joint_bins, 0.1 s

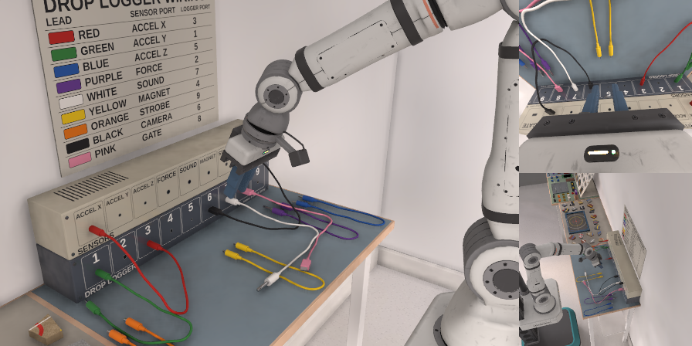R joints -16 -1 122 -13 35 26, 506 100 960, 43 -1 -90, 1 100 0, 23. Torso joints 350. Camera -14 752 1340, 54 -75 -39, -81 -58 0

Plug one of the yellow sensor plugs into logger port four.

126 134 135 119 115 140 54 128
